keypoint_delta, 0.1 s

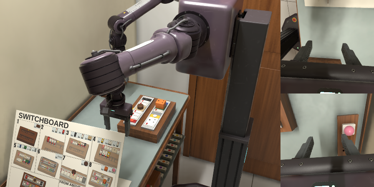R -110 795 1415, 1 100 -1, -92 1 39, 65. L -93 754 938, 0 100 0, -92 0 39, 70. Base. Camera 935, -1 53 85, 100 1 0

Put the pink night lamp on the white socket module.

R470510522494500502505499497 L500500500
